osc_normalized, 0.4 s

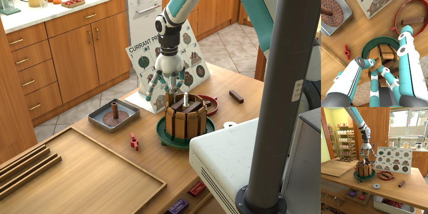R 614 56 190, 0 0 -100, -88 -48 0, 5, tips 0 -10 146, 95 -31 143, 6 8 146, -6 8 146, -89 -29 145. Base. Camera -372 504 847, 77 -32 -56, -40 -92 -3

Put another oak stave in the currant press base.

[-0.034, 0.001, -0.017, 0.019, -0.029, 0.032, 1.00, 0.000, 0.000, 0.000, 0.000, 0.000, 0.000, 0.000, 0.000, 0.000, 0.000, 0.000, 0.000, 0.000, 0.000, 0.000, 0.000, 0.000, 0.000]
